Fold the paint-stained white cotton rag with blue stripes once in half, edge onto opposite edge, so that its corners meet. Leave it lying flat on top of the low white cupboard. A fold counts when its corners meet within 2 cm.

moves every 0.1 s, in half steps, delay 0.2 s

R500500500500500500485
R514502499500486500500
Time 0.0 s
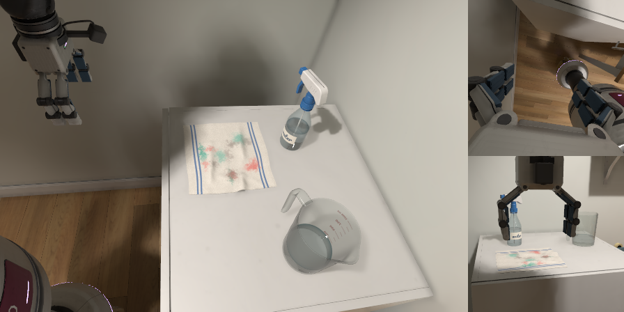C553 R427606359500600500516500401120e408484304

R536506498500464500469
R559510498500448500500
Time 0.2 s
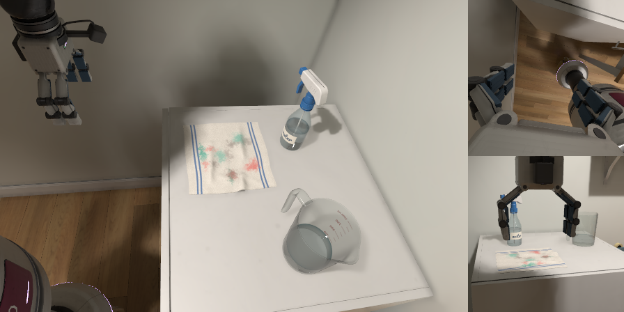C553 R427606359500600500516500401118e408484304

R574512498500444500464
R583514499500444500500
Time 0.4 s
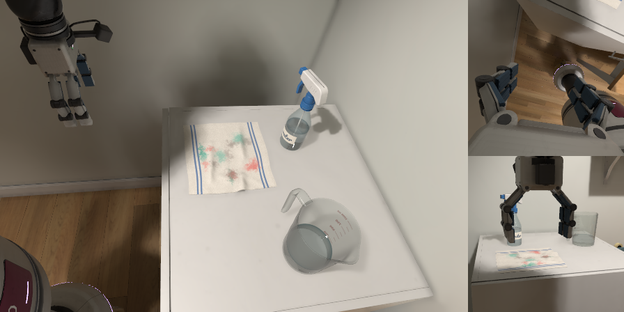C553 R431606359500600500531500405105e410484304

R588516497500442500467
R594520499500442500500
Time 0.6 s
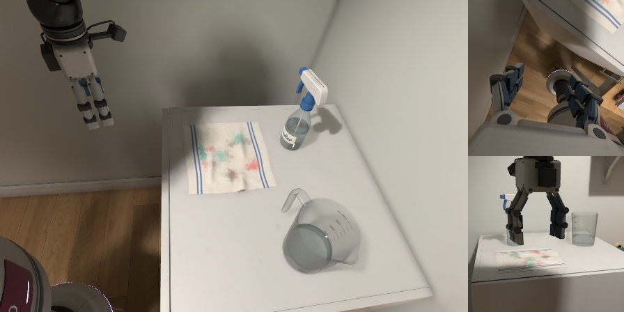C553 R439608359500600500548500413087e413486305

R600524497501442498471
R600528497501442498500
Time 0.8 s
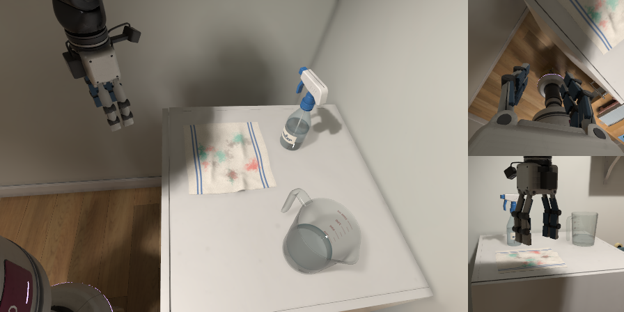C553 R448609359499600500565500424068e418488307

R598532496499442497474
R595536497499442497500
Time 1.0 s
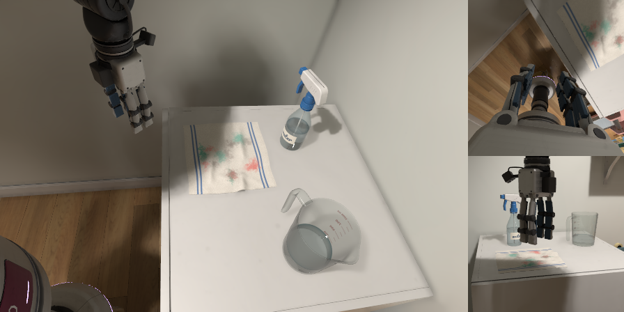C553 R458612359499600500579501438050e424491308

R590540498501442498500
R583542499501442498500
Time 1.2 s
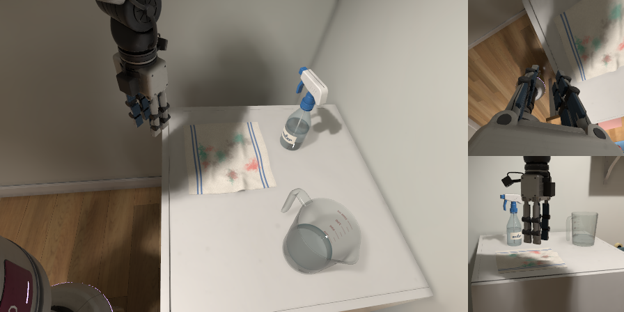C553 R468615358499600500589500455033e429495309

R574544498501442498500
R562544498501442498500
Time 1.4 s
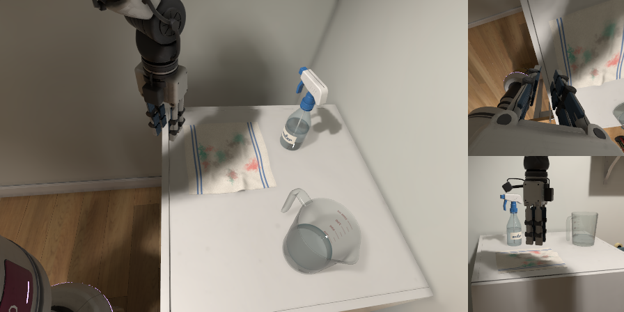C553 R477619358499600500597501474028e435500311

R552544499501442498500
R535532500501456498500
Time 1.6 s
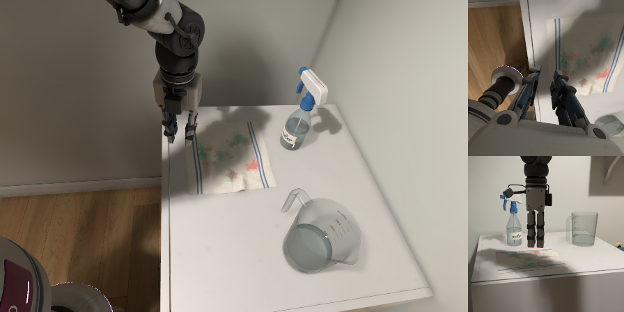C553 R484624358499600500600501493028e440505312

R516516500
R503504502501494498500
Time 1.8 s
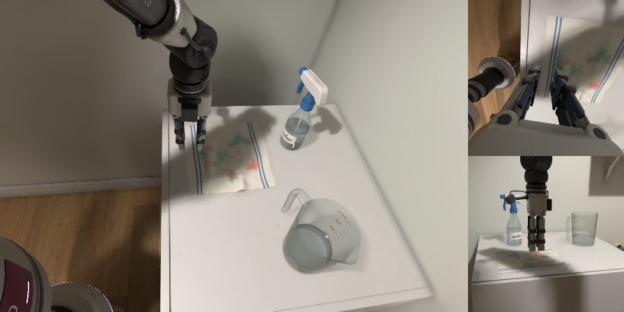C553 R489628358499600500599501513028e444510313

hold
hold
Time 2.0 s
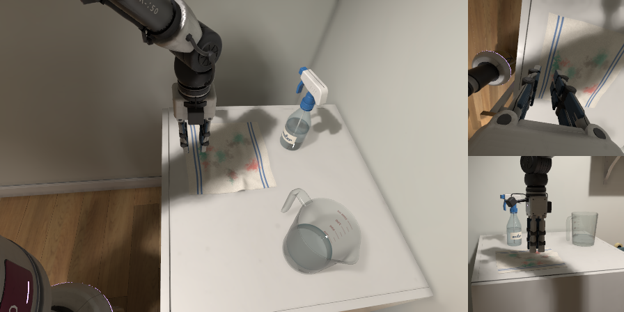C553 R490629358500600500598500518028e446512313

R482532499
R470562496
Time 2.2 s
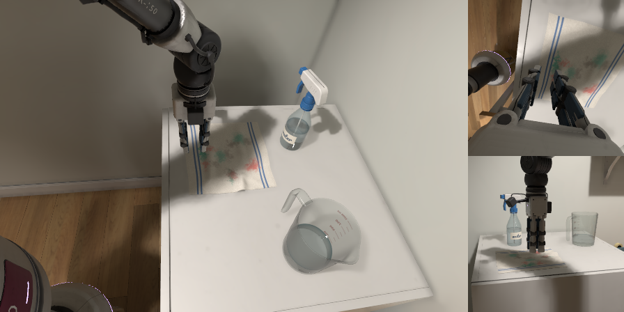C553 R490629358500600500598500518028e446512313

R472572497
R490554501
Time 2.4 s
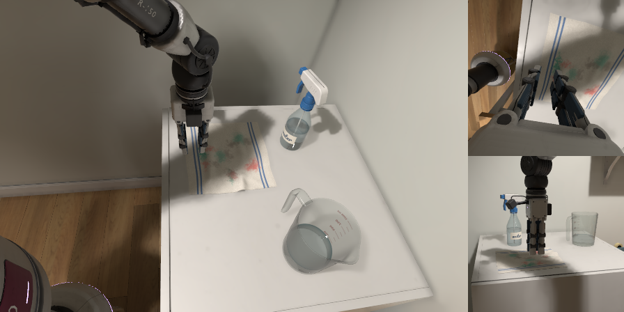C553 R488633358500600500598500518028e446512314

R500534500500500500500
R500522500
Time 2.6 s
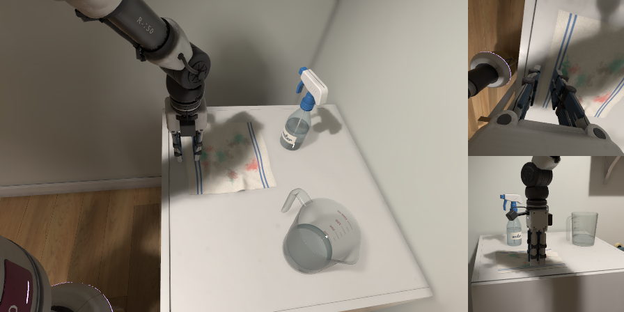C553 R485641358500600500598500518028e447517316

R500514500
R498510499
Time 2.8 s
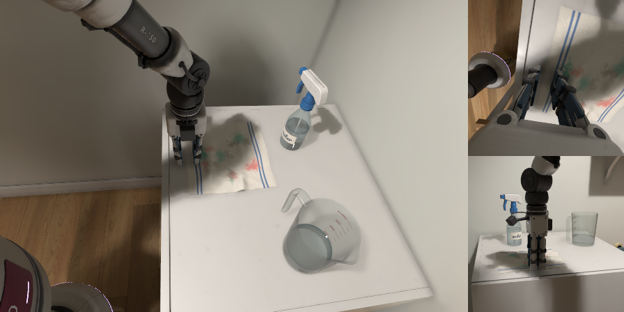C553 R486643358500600500598500518028e447519317

R500504500
R500504500
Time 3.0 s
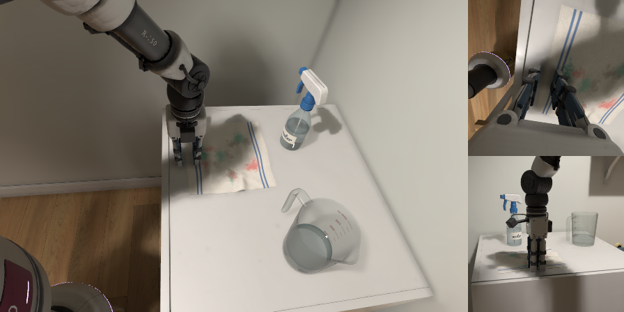C553 R486644358500600500598500518028e447519317

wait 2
R503504499500500500493
R506504501500500500486
R509504501
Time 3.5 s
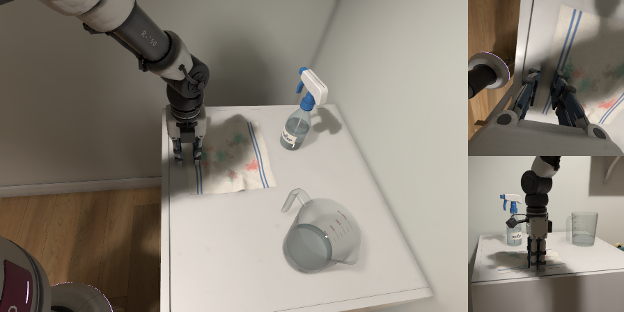C553 R486644358500600500598500518028e447519317

R509504501499500502485
R507504500
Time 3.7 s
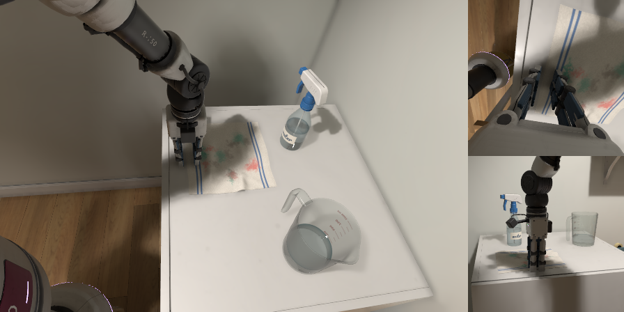C553 R486644358501600500598499518021e448520317

R508504502
R509504501500500500495
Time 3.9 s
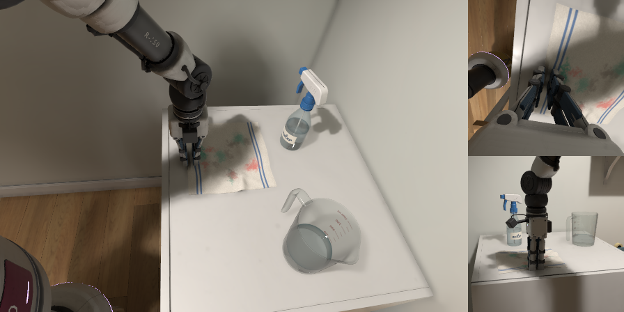C553 R487644358500600500598500518009e448520317

R509506501
hold
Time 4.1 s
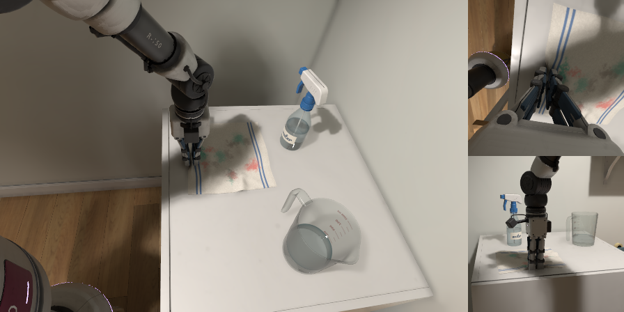C553 R488644358500600500598500518008e448521317

R503502499
R503494499500500504500
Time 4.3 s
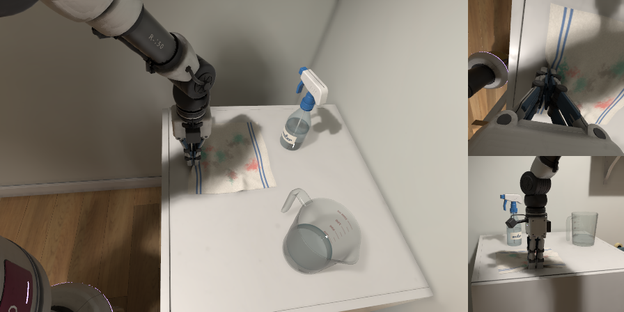C553 R489644358500600500598500518003e449521317

R504482500498500508500
R511474502497500512500
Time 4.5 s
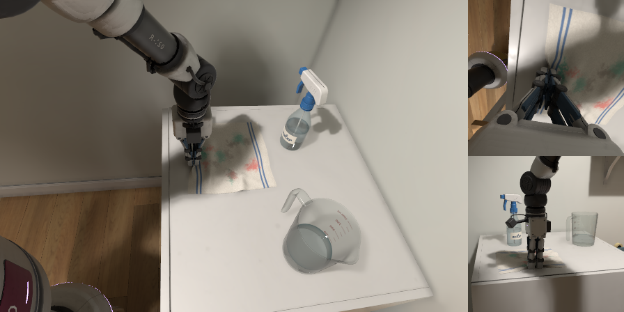C553 R489644358500600500598500518002e449521317

R514476504497500512500
R511486502499500509500
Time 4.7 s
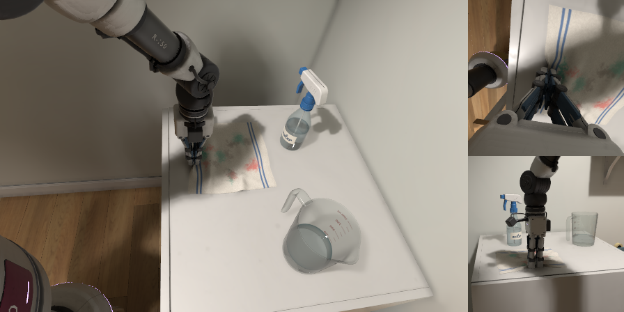C553 R489643358498600499598502518002e449521317

hold
hold
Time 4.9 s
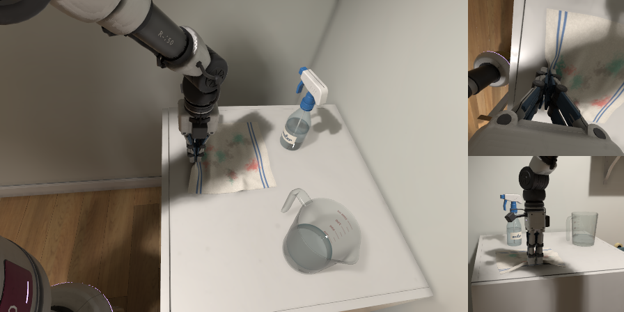C553 R490640359493600498598507518002e451522316

hold
hold
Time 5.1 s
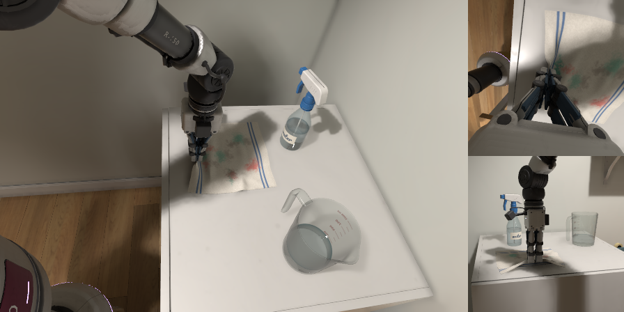C553 R491640359492600498598509518002e451523316

R519498504499500502500
R536494506500500504500
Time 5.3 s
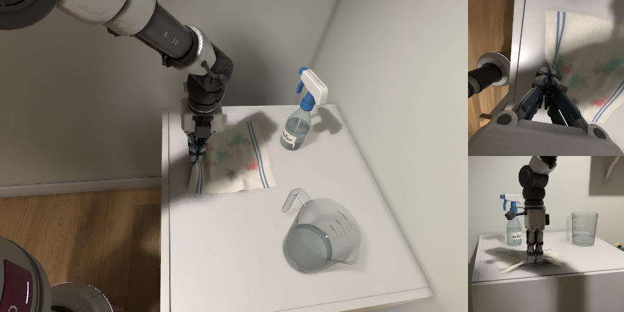C553 R491640359492600498598508518002e451523316

R553490509
R561488511
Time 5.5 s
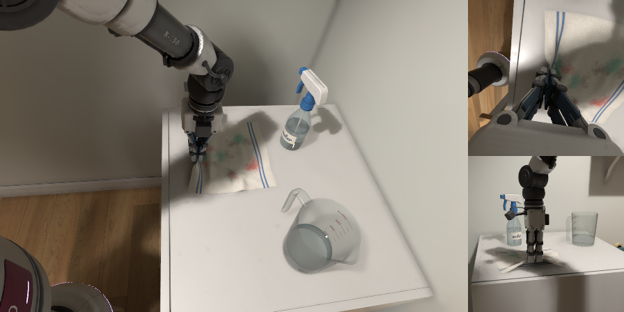C553 R492639359492600498598508518002e452524316

R564482513500500496500
R565478512502500489500
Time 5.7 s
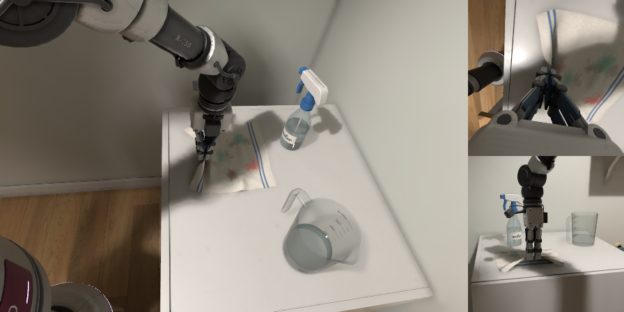C553 R497639360490599498598510518002e454527316

R565476512502500485500
R565480512502500485500
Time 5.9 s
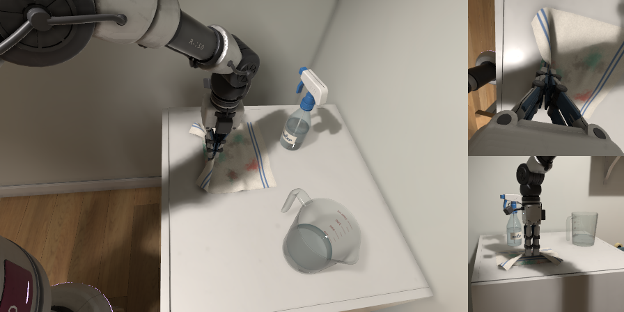C553 R505636362491600498598509518002e457533315

R566486514502500485500
R567492513503500483500
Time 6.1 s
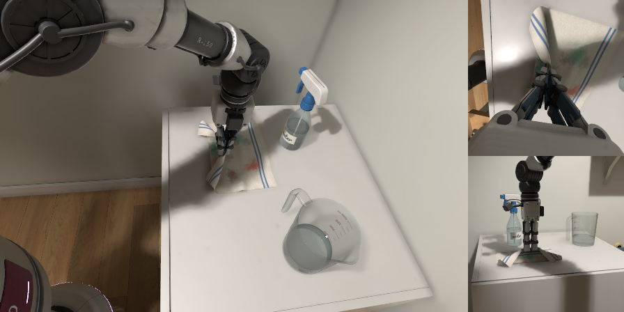C553 R510634362495600499598505518002e457533315

R565500512505500484500
R561508511504500486500
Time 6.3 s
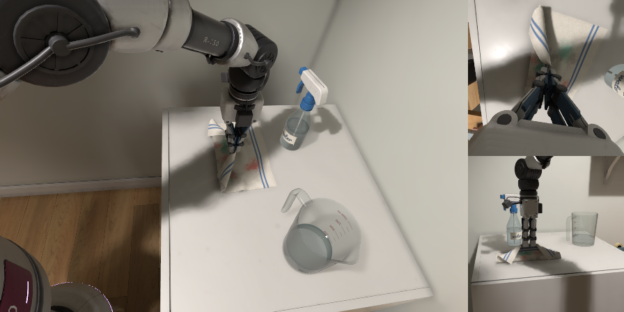C553 R516633364500600500598500518002e459537315

R552520510503500488500
R543528510502500489500
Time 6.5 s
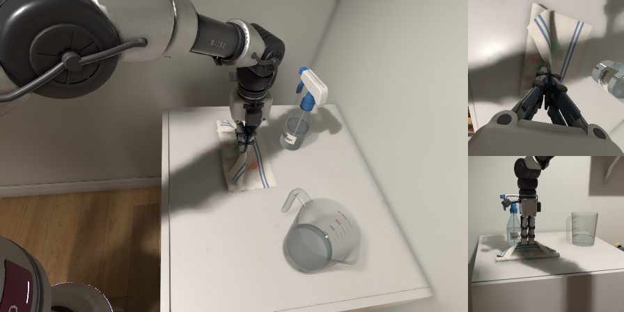C553 R523632365505600501598495518002e460541315

R531540507502500489500
R523546505501500491500
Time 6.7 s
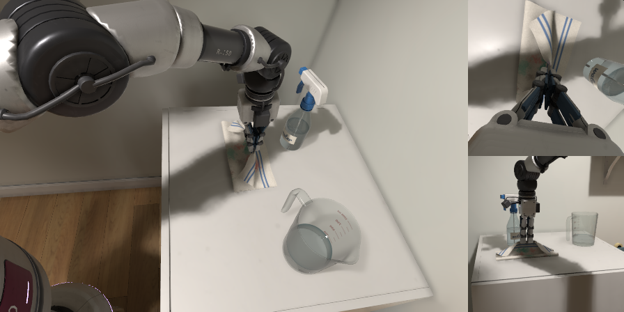C553 R528634366509600502598491518002e461547315

R512536503
hold
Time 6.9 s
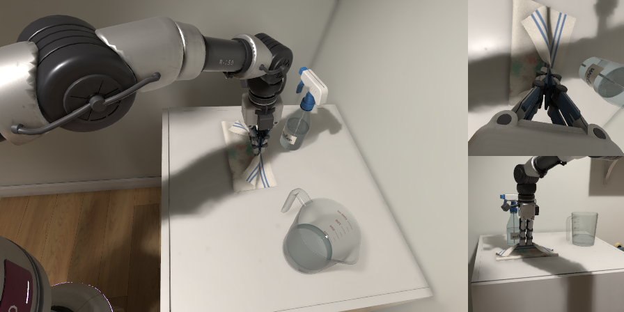C553 R532638367512599502598488518002e462553315

hold
hold
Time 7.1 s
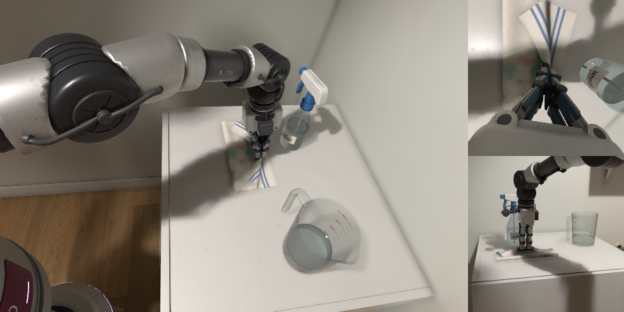C553 R533642367514599502597486518002e462558315

hold
hold
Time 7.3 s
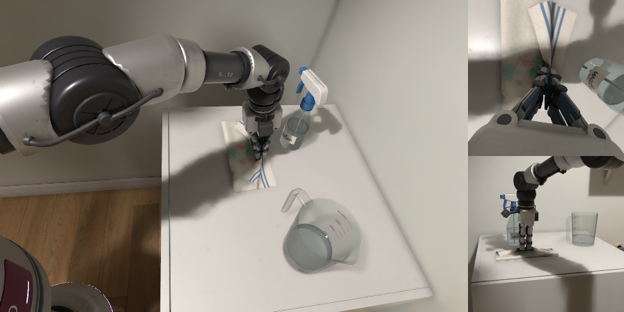C553 R533642367514599502597485518002e462558315

R506496501501500498511
R512492503502500497519
R512478503
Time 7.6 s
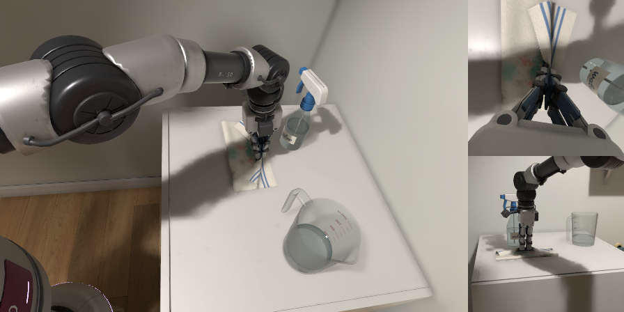C553 R533642367514599502597485518002e462558315

R506466501499498497500
R494458499500492496500
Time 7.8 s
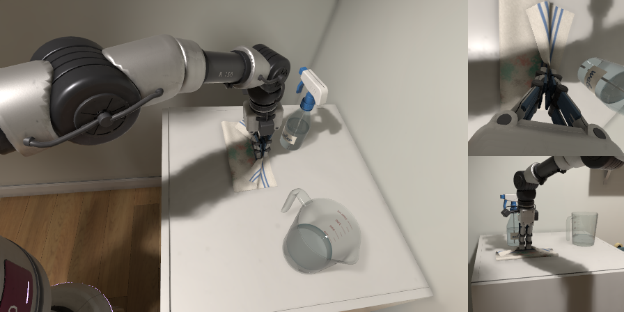C553 R535641367516599503597484518011e462558315

R481462493501482494490
R466476487502476492500
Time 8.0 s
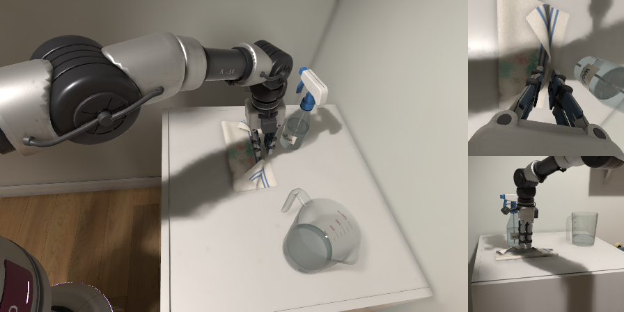C553 R535638367516599503597484519021e462557315

R456494483502474492478
R453514481502476492500
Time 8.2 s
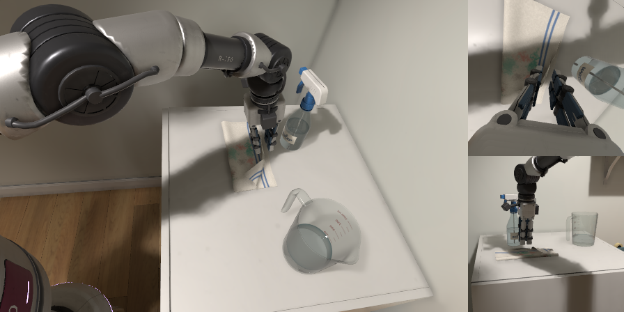C553 R534634367518598504595481524021e461546315

R458522481502476492500
R471518487501484494500
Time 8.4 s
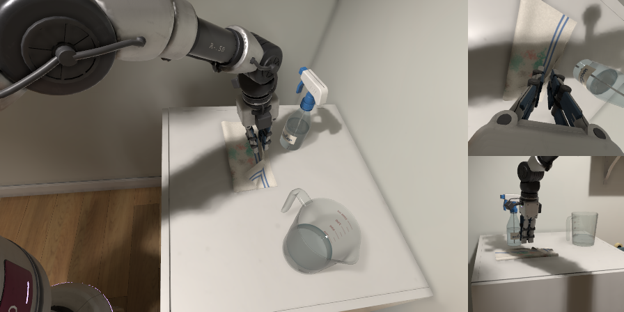C553 R529634365521597508591477534006e458532313

R487506494501492498500
hold
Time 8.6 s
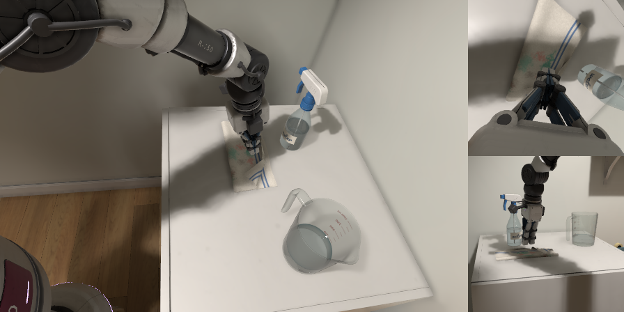C553 R525636363523597510589475539000e457529313

hold
hold
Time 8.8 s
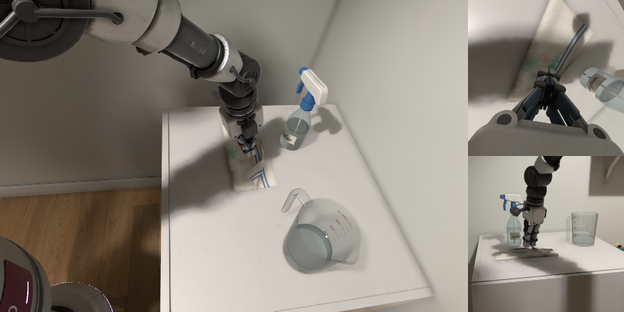C553 R524636363524596511587474542000e457527313

R503520495500488500500
R506538490500476500500
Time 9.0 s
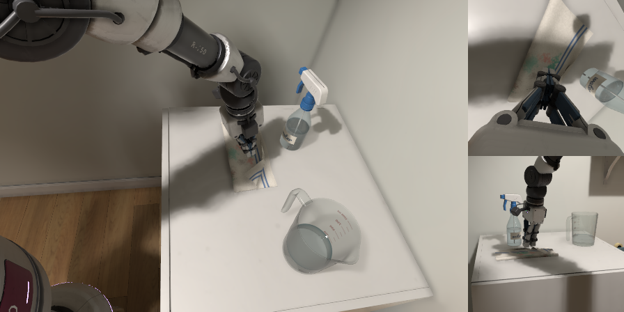C553 R524636363523597511587474542000e457527312

R510540487500478500500
R516524489500490500500
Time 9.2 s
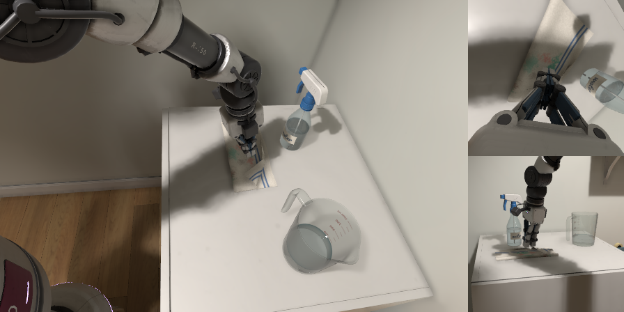C553 R524637363523597512586474544000e457528312

R522510483
R531504472
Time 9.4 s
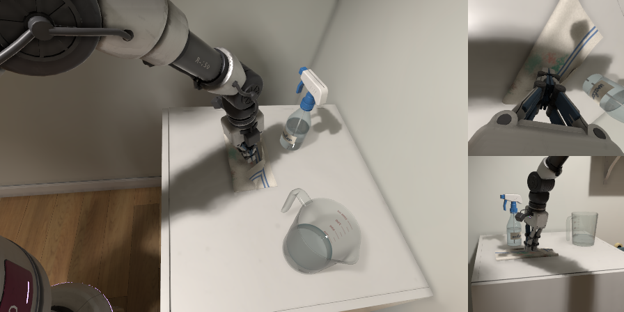C553 R525642361522597514581474552000e460531311

R538500464
R543496463
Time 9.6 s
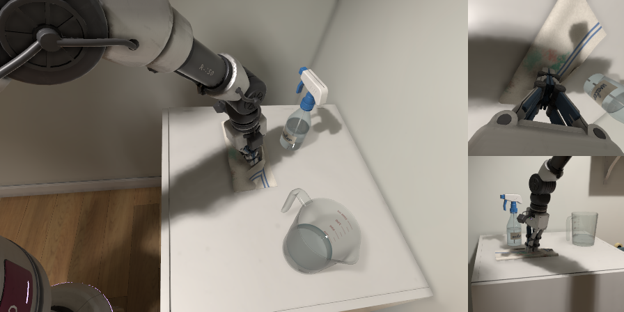C553 R527643360522597514581474552000e460532311

R542496465
R545496464
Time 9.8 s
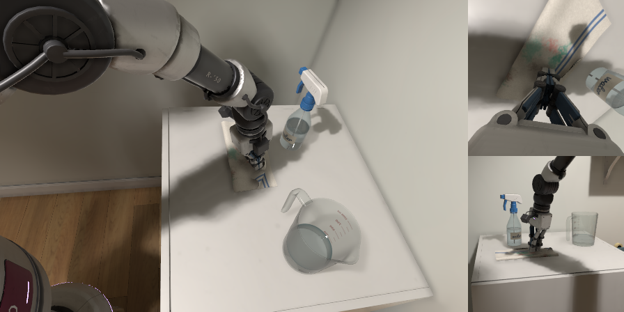C553 R531643356522597514581474552000e462533309

R546498467
R546496470
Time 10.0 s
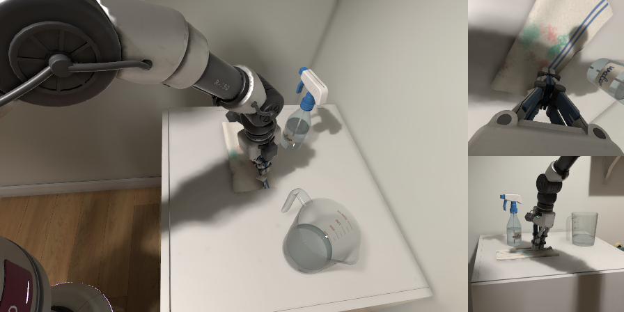C553 R536643352522597514581474552000e465535305

R530498481
R512500491
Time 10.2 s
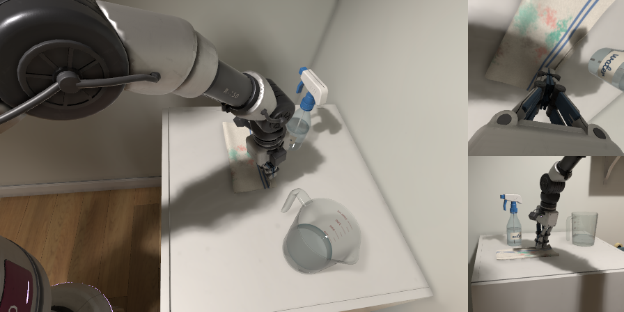C553 R539642350522597514581474552000e466536304

hold
hold
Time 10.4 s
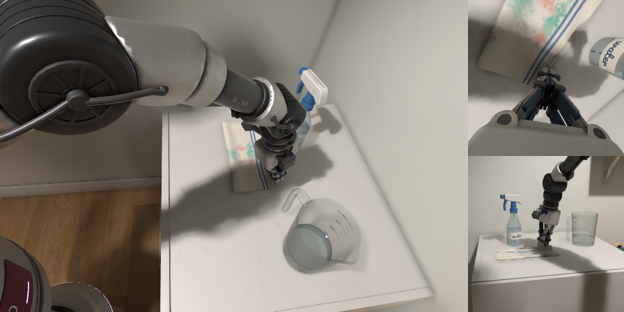C553 R543642347521597514581474552000e468539303

hold
R488466500499504502500
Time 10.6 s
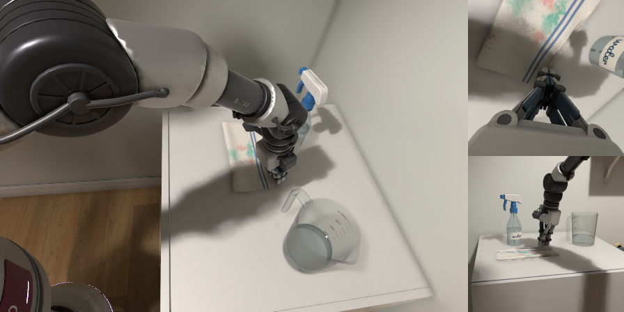C553 R543642347522597514581474552000e468539303

R474434501497506505512
R457416502497506505500
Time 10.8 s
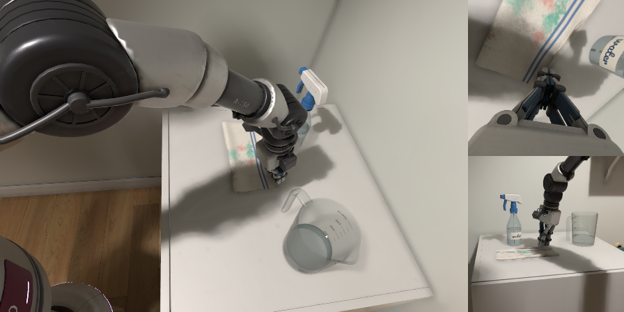C553 R543642347522597514581474552000e468539303

R442426500496506507524
R429440501496508507500
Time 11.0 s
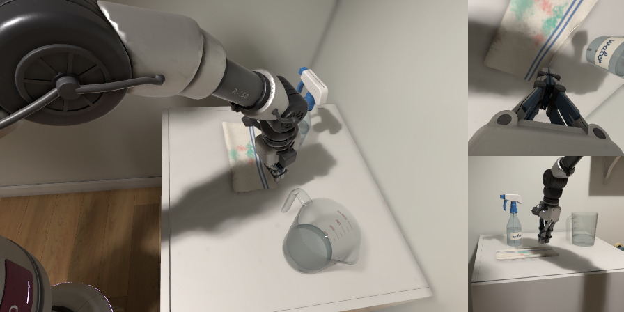C553 R541636347521597513583475550000e466533303

R422450502495508509523
R415462502495508509500
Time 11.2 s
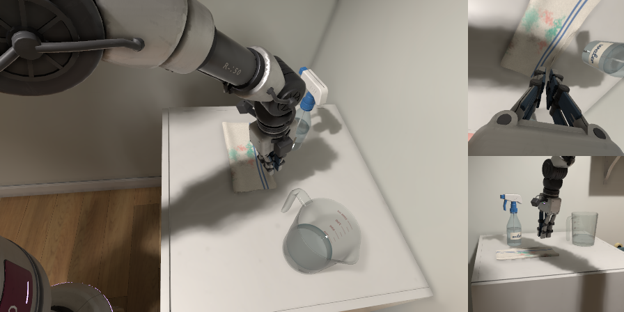C553 R534627347519598511585478549018e461521303

R415472502495508509517
R409480503497508510500
